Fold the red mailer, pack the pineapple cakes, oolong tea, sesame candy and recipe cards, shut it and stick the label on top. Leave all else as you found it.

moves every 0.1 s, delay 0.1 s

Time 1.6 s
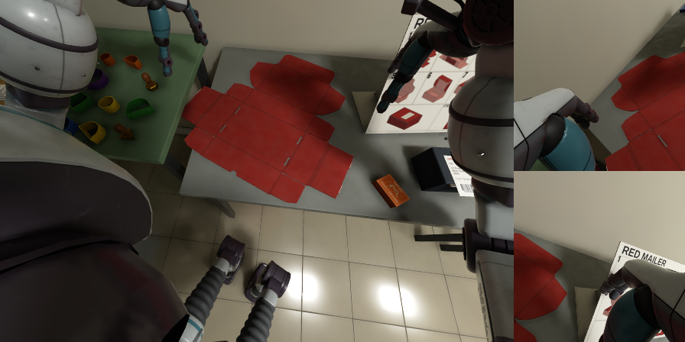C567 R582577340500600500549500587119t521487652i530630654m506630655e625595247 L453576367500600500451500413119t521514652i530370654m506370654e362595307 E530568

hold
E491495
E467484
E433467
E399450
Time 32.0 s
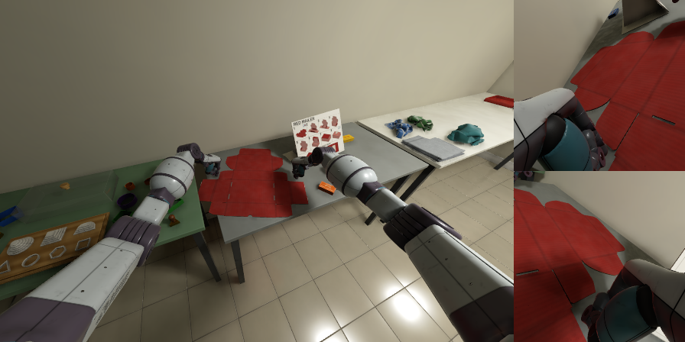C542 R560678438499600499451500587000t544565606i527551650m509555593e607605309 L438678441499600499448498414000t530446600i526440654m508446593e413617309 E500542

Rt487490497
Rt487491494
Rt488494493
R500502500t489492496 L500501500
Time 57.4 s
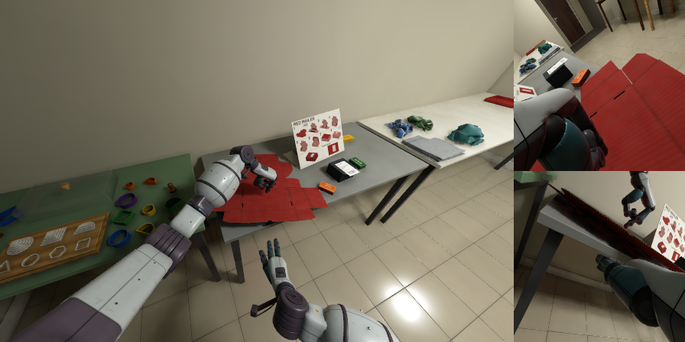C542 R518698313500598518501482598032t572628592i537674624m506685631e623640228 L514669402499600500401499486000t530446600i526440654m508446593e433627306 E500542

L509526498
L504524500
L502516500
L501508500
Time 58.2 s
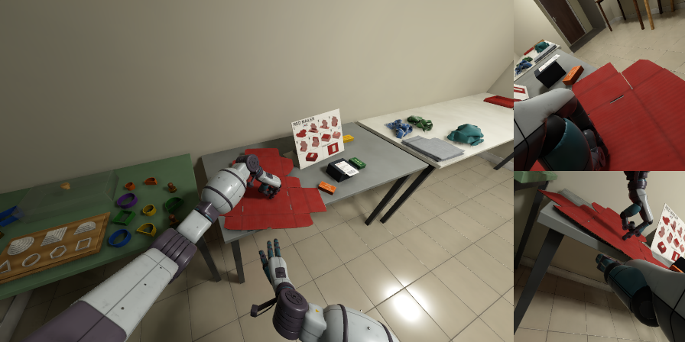C542 R518698313500598518501482598032t572628592i537674624m506685631e623640229 L519679400500600500401500486000t530446600i526442653m508446593e437629305 E500542

L498507500i499497501
L498509500
L498510500i499497501
Li499496501
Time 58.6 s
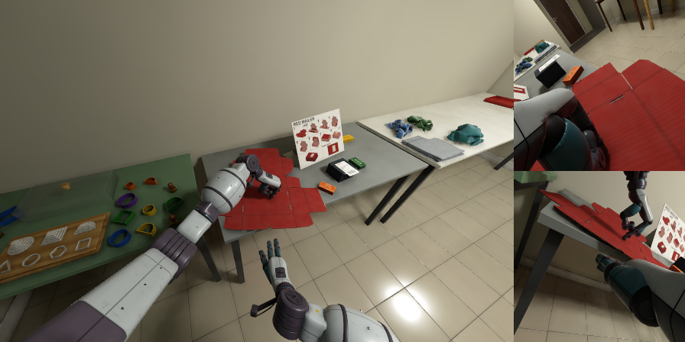C542 R518698313500598518501482598032t572628592i537674624m506685631e623640229 L519679400500600500401500486000t530446600i526442653m508446593e437629305 E500542

L497511500
hold
Li499495502
L498511500i499494502
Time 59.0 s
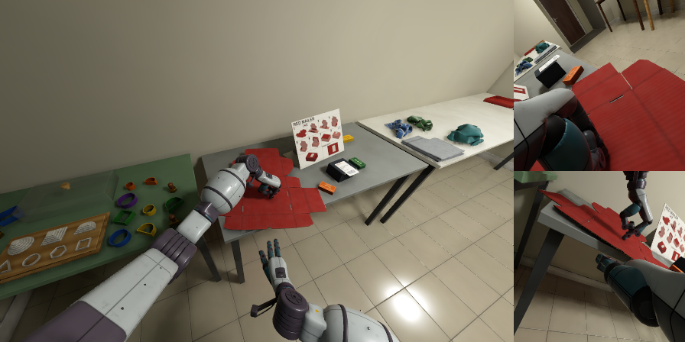C542 R518698313500598518501482598032t572628592i537674624m506685631e623640229 L518679400500600500401500486000t530447600i526442653m508446593e437629305 E500542

L498512500i499495502
hold
L497512500
Li499497501
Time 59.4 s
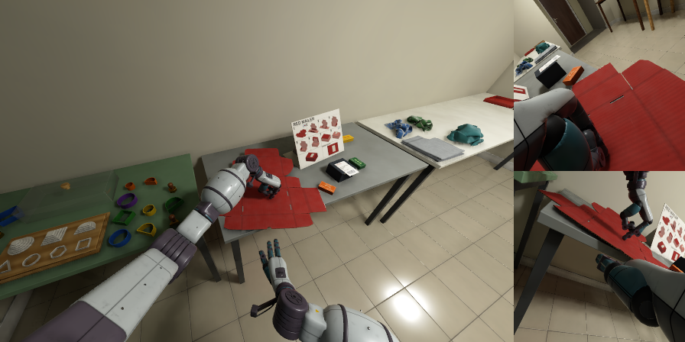C542 R518698313500598518501482598032t572628592i537674624m506685631e623640229 L519679401501600500401500486000t530446600i526442653m508446593e437629305 E500542

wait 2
R502500504 Li499496501
R504500507500499500500
R506501511500498500500
R507501512500498500500 Li499495502
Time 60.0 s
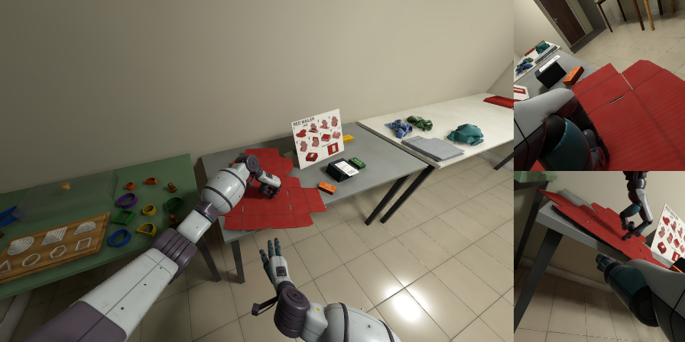C542 R519698314500598518500482598032t572628592i538674624m506685631e624640229 L519679400501600500401501486000t530446600i526441653m508446593e437629305 E500542

R508500513500498500500 Li499494502
R508500514500498500500 Li499495502
R508501514500498500500 Li499496501
R507501514 Li499497501
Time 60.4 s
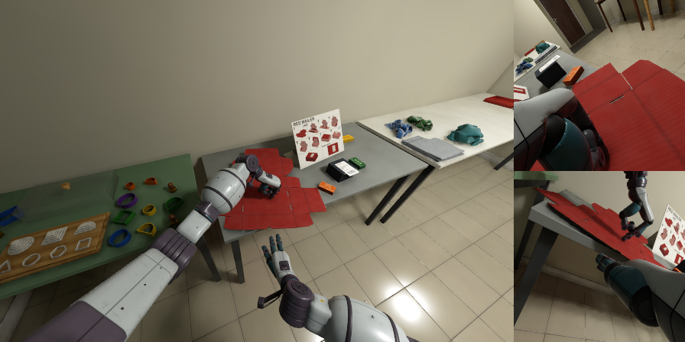C542 R522698320500598518497482598032t572628592i538674624m506685631e627637233 L519679400500600500401500486000t530445600i526441653m508446593e437629305 E500542

R505500514500499500500e505494510 Li499496501
R502498516
R501496516 Li499497501
R500496514 Li499495501
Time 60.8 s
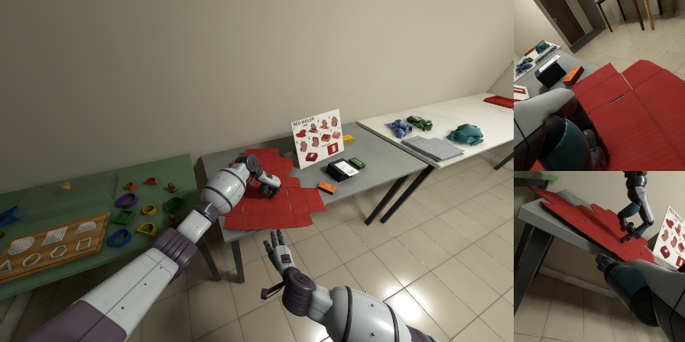C542 R524698325499598518496482598032t572628592i538674624m506685631e628636236 L519679401500600500401500487000t530445600i526441653m508446593e437629305 E500542

R499492511 Li499495501
R499489507 Li499496501
R499487504 Li499498501
R500486504m500505494 Li499497501
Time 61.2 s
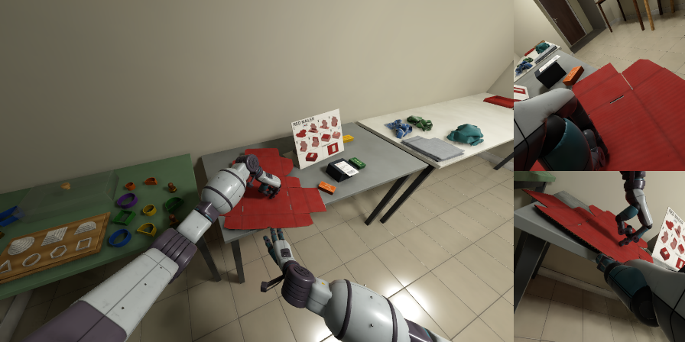C542 R524695328499598518496482598031t572628592i537674624m506685632e628636238 L519679401500600500401500486000t530445600i526441653m508446593e437629305 E500542

R500486504500499500500m500506492 Li500501500
R499485505m500506491 Li500501500
R499485506m501507490e503497508 Li500503499
R499486506m501507489 Li501504499
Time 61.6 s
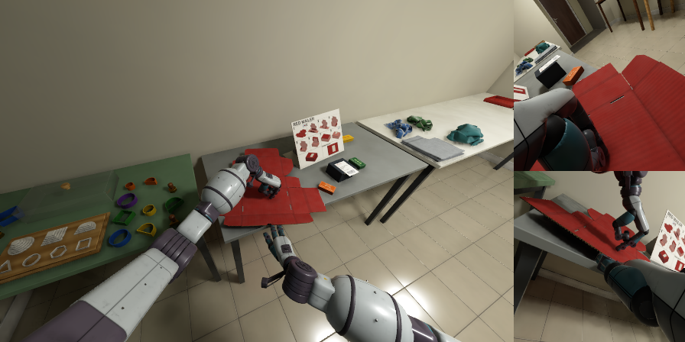C542 R523688329499599517495483598031t572628592i538674624m506684632e629634241 L519679401500600500401500486000t530445600i526443652m508446593e437629305 E500542

R500487507m501508488 Li501504499
R500486509m500506489 Li501505498
R500486509m499507490 Li500503498
R500487509m499507490 Li500501499
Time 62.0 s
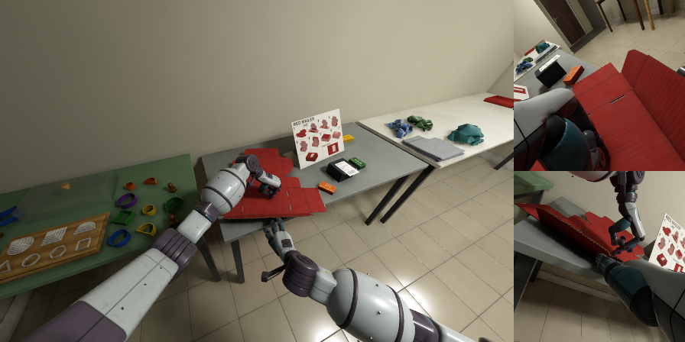C542 R523683332499599517495483598033t572628592i538674624m507688625e629633243 L518679401500600500401500486000t530446600i527446651m508446593e437629305 E500542

R499490511m498509488 L497511499
R499491513m499506493 L497511499
R499493515m499509489 L496512499
R499494515m499504497e498498511 Li499498501
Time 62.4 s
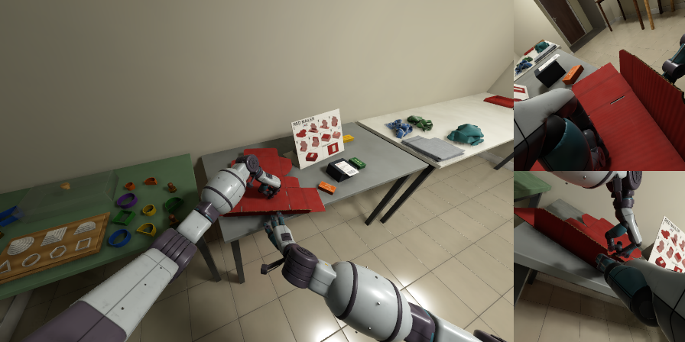C542 R523679336499599517495483598033t572628592i537674624m506689623e628633246 L518679401500600500401500486000t530446600i527448650m508446593e437629305 E500542

R499496515
R500497517m500502499 Li500499500
R500499517
R500500516m500505495 L496513499
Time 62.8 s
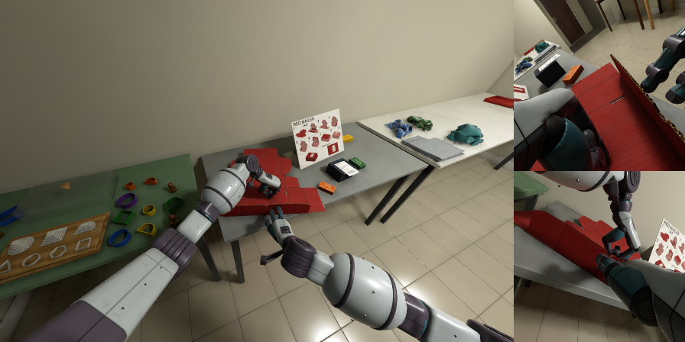C542 R523677342499598517495483598034t572628592i537674624m506689625e627633251 L518679401500600500401500486000t530446600i527448650m508446593e437629305 E500542

R500501516
R500502516m500504496
R499504516m500501499 Li500500501
R499505515m499500500 Li500501500
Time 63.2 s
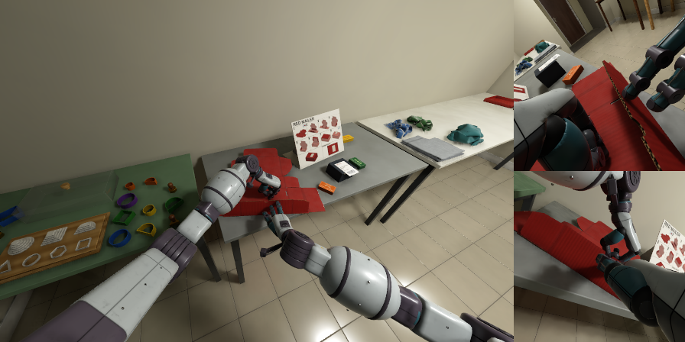C542 R523677347499598518495482598035t572628592i537674624m506692623e626633254 L518680401500600500401500486000t530445600i527448650m508446593e437629305 E500542

R499505512m499500500 Li500502499
R500505509m500501500 Li500502499
R500504506 Li500503499
Rm501500500
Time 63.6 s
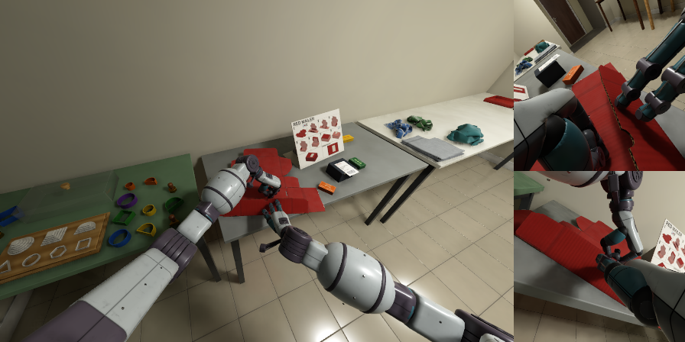C542 R523679351499598518495482598034t572628592i537674624m506691625e624634255 L518679401500600500401500486000t530446600i527449650m508446593e437629305 E500542

Rm500502497
hold
Rm500501499
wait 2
R499501498m500501498e502498502
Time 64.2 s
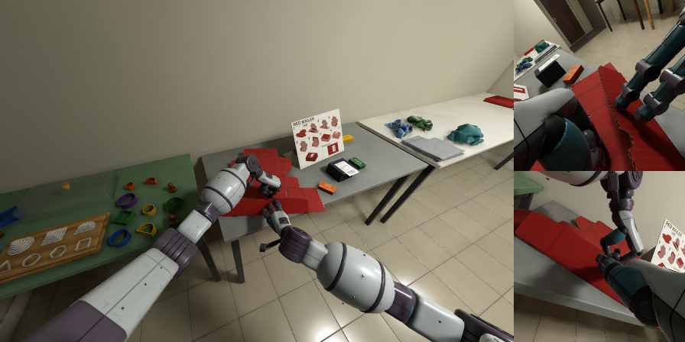C542 R523679351499598519495481598034t572628592i538674624m506690625e624634255 L518679401500600500401500486000t530446600i527449650m508446593e437629305 E500542

R499499495 Li500502499
R498499490
R497499487m501500500 Li500501499
R497499485m501499501
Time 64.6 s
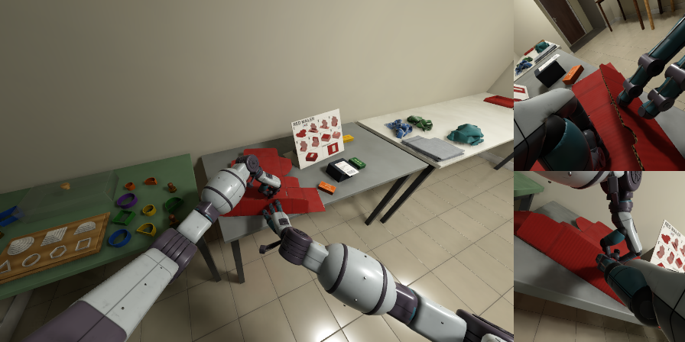C542 R522678349499598519495481598034t572628592i537674624m505691624e625634255 L518679401500600500401500486000t530446600i527449650m508446593e437629305 E500542

R498500484m501498502
R499501484m501498502
R500503485m501498502
R500504486m501498503e504499493
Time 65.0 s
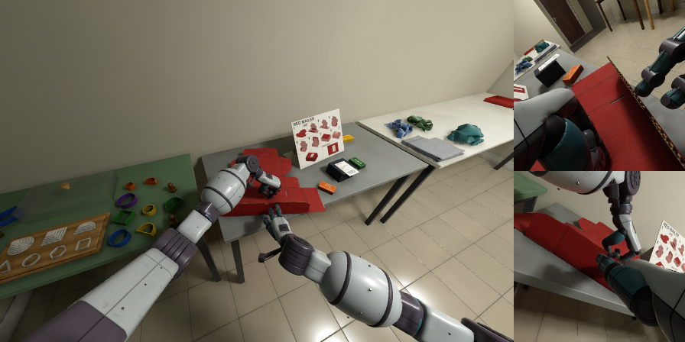C542 R522677341499598519495481598034t572628592i537674624m506689625e626634250 L518680401500600500401500486000t530446600i528450649m508446593e437629305 E500542

R499505486m500498503 Li500501500
R499504489
R499503493m500501499
R500502497m500502498
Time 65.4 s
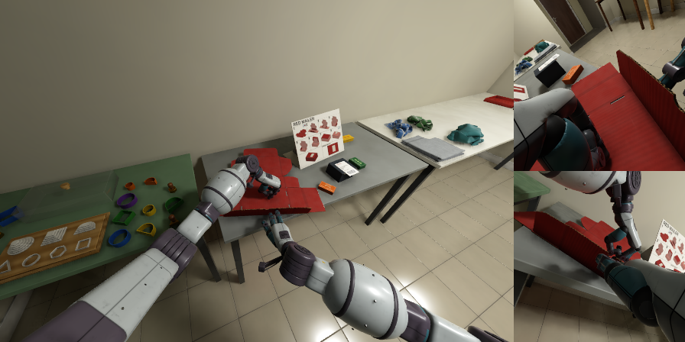C542 R521678336499598518495482598032t572628592i538674624m507687628e627634248 L518680401500600500401500486000t530446600i528451649m508446593e437629305 E500542

hold
Rm500502498
Rm499502498
R499500502m499502497
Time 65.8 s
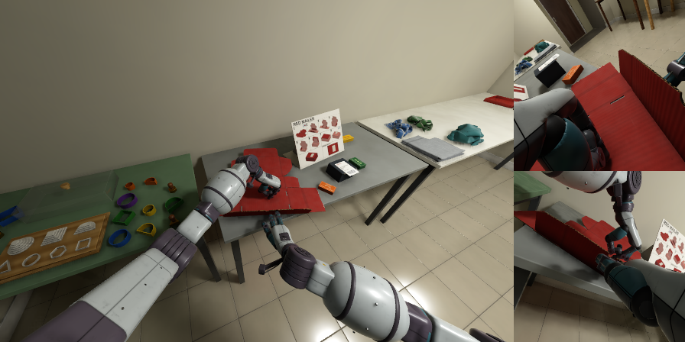C542 R522679335499598518495482598033t572628592i538674624m507689627e627634247 L518680401500600500401500486000t530446600i528451649m508446593e437629305 E500542

R499499508m499502497
R500498514 Li500499500
R500497518
R499498518e497499513
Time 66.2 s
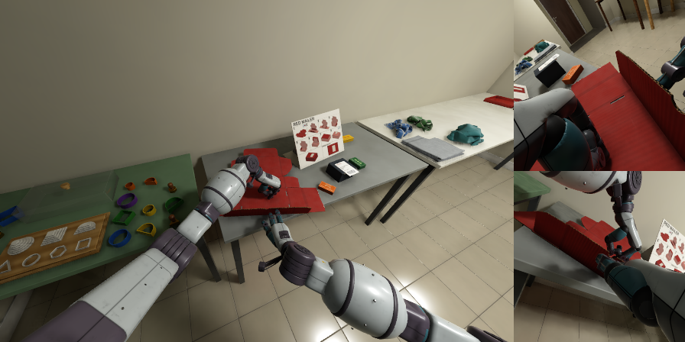C542 R521678338499598518495482598033t572628592i538674624m506689626e626634248 L518680401500600500401500486000t530446600i528450649m508446593e437629305 E500542

R498500519
R498502519 Li500501500
R499503519m500502498
R499504517 Li500501500
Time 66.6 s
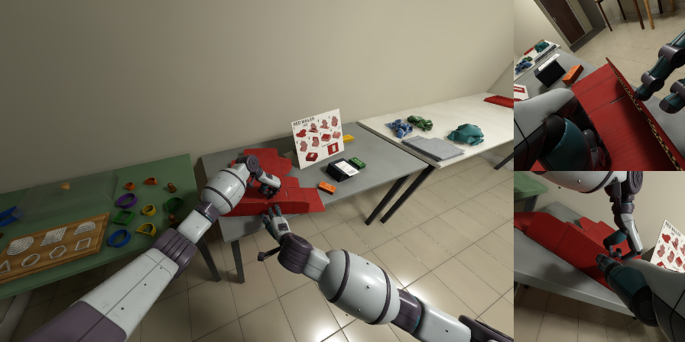C542 R521677345499598518495482598033t572628592i538674624m506689626e624634254 L518679401500600500401500486000t530446600i528450649m508446593e437629305 E500542

R499503511m500503497
Li500501499
hold
hold
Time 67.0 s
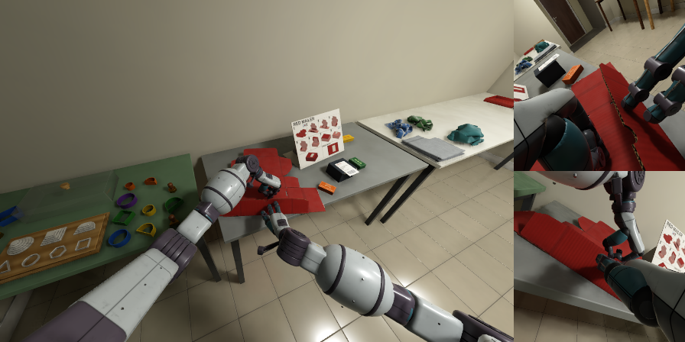C542 R521678349499598518495482598034t572628592i538674624m506690626e623635255 L518679400500600500401500486000t530446600i528451649m508446593e437629305 E500542

Rm500503497
R499502504499500500500m500501498 L496511499i500499501
R499502506498500500500 Li500500501
R499502507498500500500m500497502 L496512499
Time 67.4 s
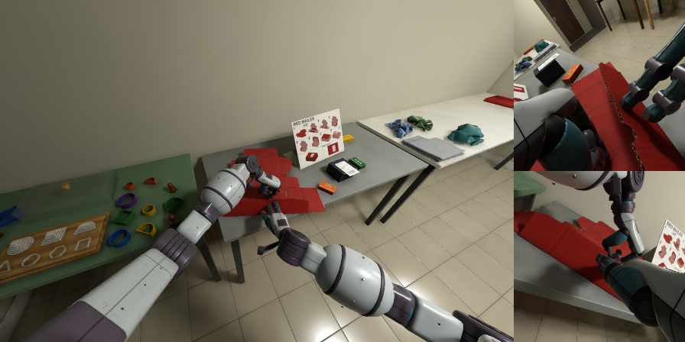C542 R521678349499598518495482598034t572628592i538674624m506690626e623635256 L518680400500600500401500486000t530446600i528453647m508446593e437629305 E500542

R500504506497500500500m501503496 L496513499
R500505506m501504494
R500506507497500500500m501504493 Li499499501
R500505507497500500500m501503494 Li499498501
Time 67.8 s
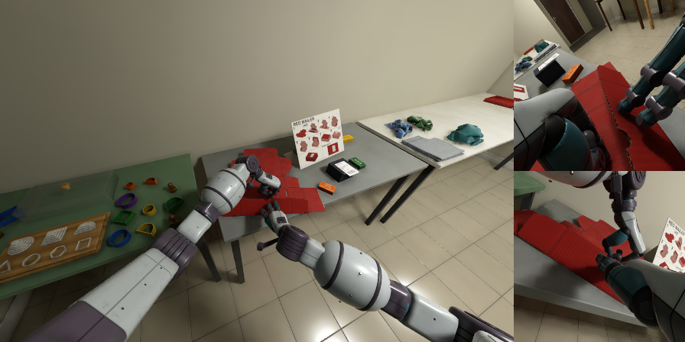C542 R521679352499599516496484599033t572628592i538674624m506689627e622635257 L518680401500600500401500486000t530446600i528453648m508446593e437629305 E500542

R500505507497500500500m501498500 Li499497501
R500505507496500500500m500503494e499497509 Li499497501
R500505507m500502494 Li499496502
R500505507496500500500m500501496
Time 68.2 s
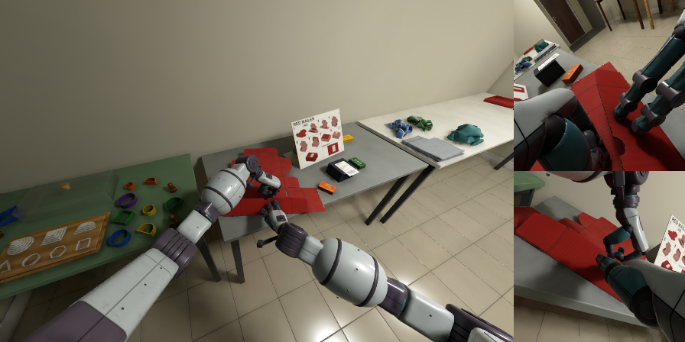C542 R521680353499599514496486599034t572628592i538674624m507690624e621635259 L518680401500600500401500486000t530446600i528453647m508446593e437629305 E500542

R500506506496500500500m500500498
R500506507496500500500m499501498
R500501502498500500500m499501499 Li499496502
Rm499501500
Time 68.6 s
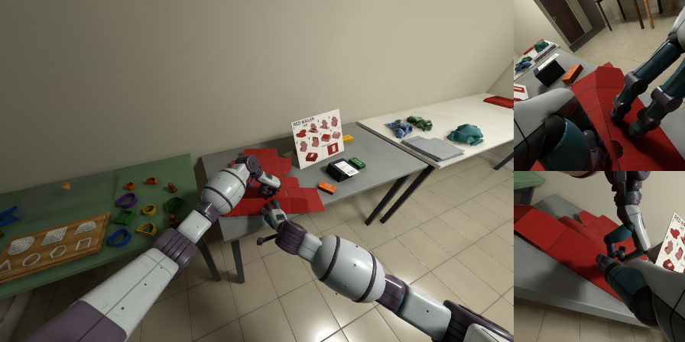C542 R521681355499599513496487599034t572628592i537674624m507690621e621635260 L518680401500600500401500486000t530446600i528452648m508446593e437629305 E500542

Rm499501501
hold
Rm499500501 Li499495503
Rm499500501
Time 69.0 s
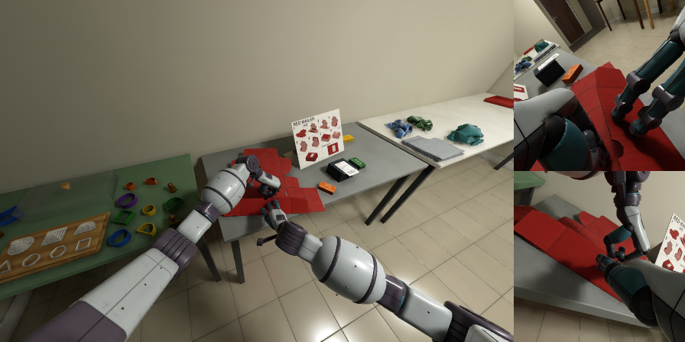C542 R521680354499599513496486599034t572628592i538674624m507690623e621635260 L518680401500600500401500486000t530446600i528453648m508446593e437629305 E500542

R500501501m499499502
R500499498m499499502 Li498494502
R499497493498499500500 Li498494503
R499495489500499500500m499499502
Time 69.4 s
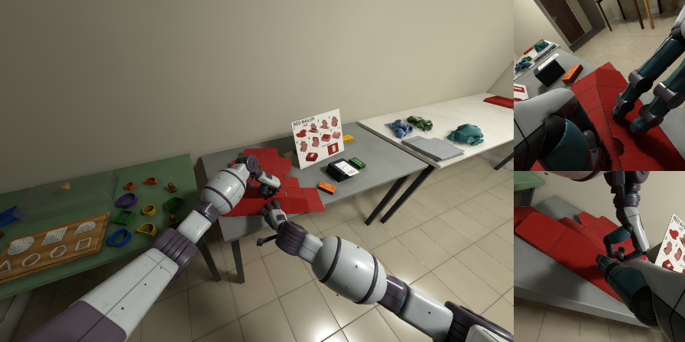C542 R521680353499599513496487599034t572628592i537674624m506690624e621634259 L518680401500600500401500486000t530446600i528452648m508446593e437629305 E500542

R500495485m499499502 Li498493503
R500496483500500500500m500499502
R501497482 L497513500i498492503
R501498482e506498492
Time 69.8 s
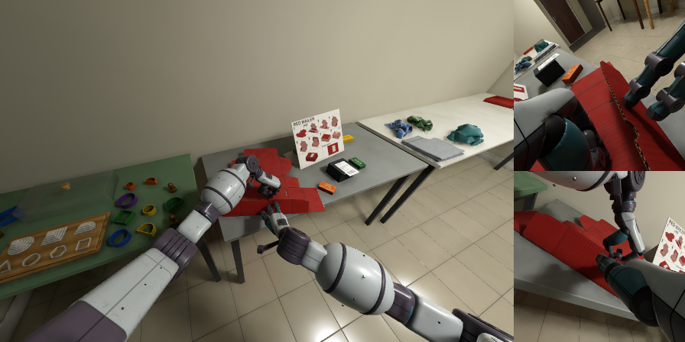C542 R520677346499599515495485599034t572628592i538674624m505691624e623634256 L518680401500600500401500486000t530446600i528452648m508446593e437629305 E500542

R500498483 Li498493504
R500500483m501499501
R500500482 Li498494503
R502500483m501500500
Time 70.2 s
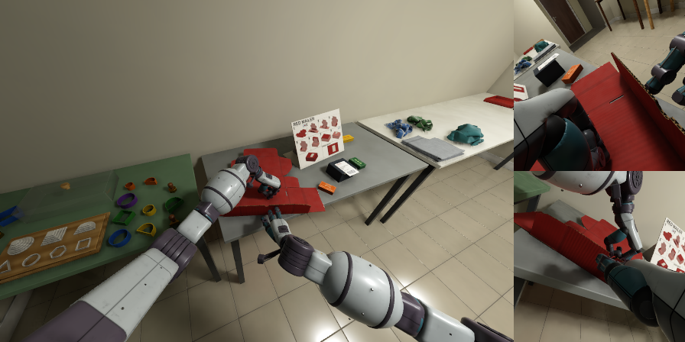C542 R521676338499599515495485599033t572628592i538674624m506689627e626634251 L518680401500600500401500486000t530446600i528452648m508446593e437629305 E500542

R502500483
R501500482m500501499e505498492 Li498494503
R500500484
R500500489
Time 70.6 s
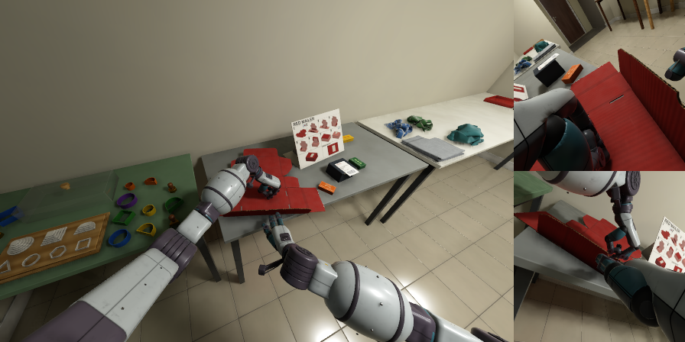C542 R521675331499599514495485599034t572628592i538674624m506689626e628634247 L518680401500600500401500486000t530446600i528453647m508446593e437629305 E500542

R500501494 Li498494503
hold
Li499495503
hold
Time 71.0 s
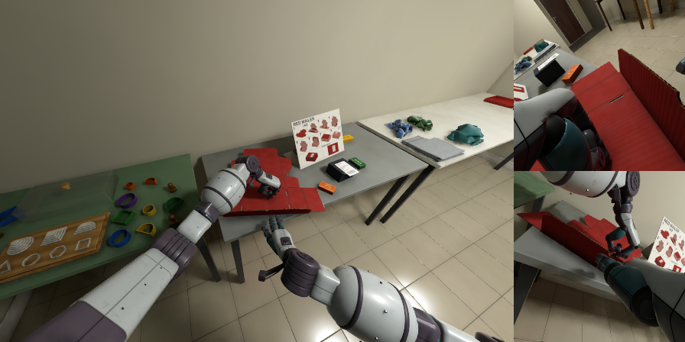C542 R521675328499599514495486599034t572628592i538674624m506690626e629633245 L518680401500600500401500486000t530446600i528453647m508446593e437629305 E500542

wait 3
R500502502
hold
Li498494503
hold
hold
R500499501 L495502499
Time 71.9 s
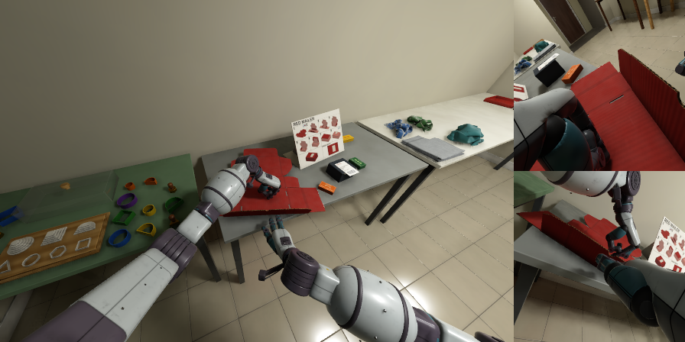C542 R521675328499599514495486599034t572628592i538674624m506690626e629633245 L518680401500600500401499486000t530446600i528453648m508446593e437629305 E500542

R500496501 L493490499
R500492502501500500500 L492473500
R500490501 L491459502i499496502
R500491499501500500500 L481461504500501499500i499494503
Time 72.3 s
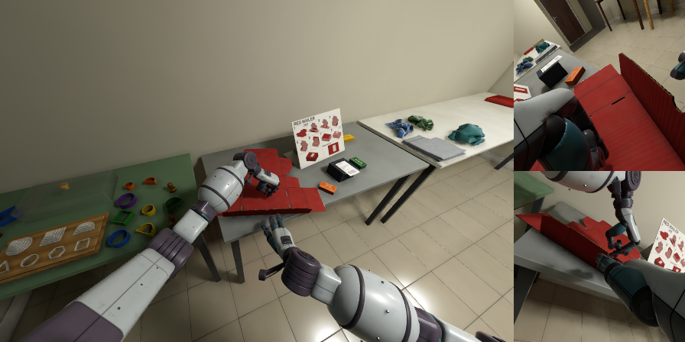C542 R522673328499599515495485599034t572628592i538674624m506690626e629633244 L516672400499600500401499486000t530446600i527447651m508446593e435629304 E500542

R499492499501500500500 L470473506499501498500
R499492500 L459486511499500498500
R498491501 L454493513500500498500
R498492502e498499508 L452499514500500498500
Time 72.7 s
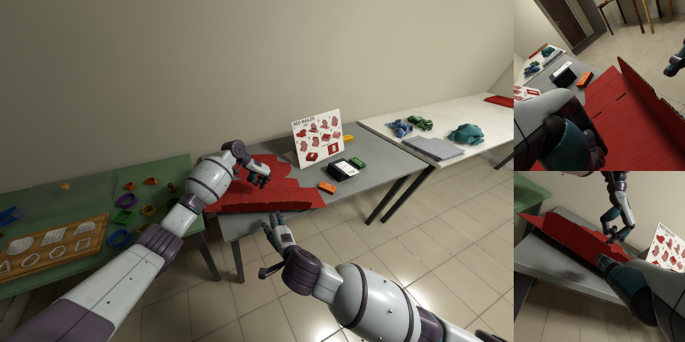C542 R521669328499599516495484599034t572628592i538674624m506690626e629633246 L503661403502600500401502487000t530446600i526440654m508446593e427626306 E500542

R496493504499500499500 L453500513500500497500
R496494507498499499500 L454502514
R496495508497499500500 L454503514500501498500
R496496509497498500500 L454503515500501498500
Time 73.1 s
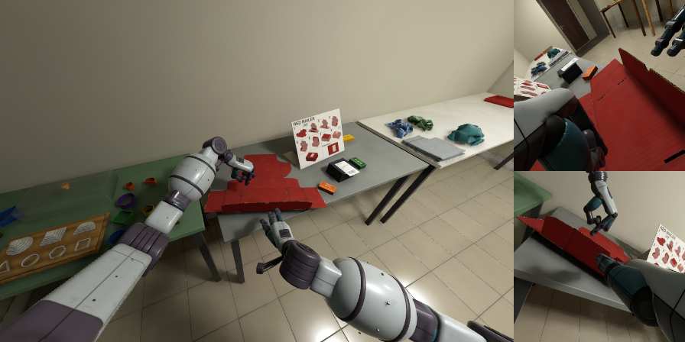C542 R520665330499599515494485599034t572628592i538674624m506690626e627633249 L484661409505600501401505487000t530446600i526440654m508446593e418623306 E500542

R495497509497498500500 L454504514500500497500
R496497510497499500500 L453504514
R496497509497499500500 L452504515500500498500
R496497510497498499500 L452503515500501498500
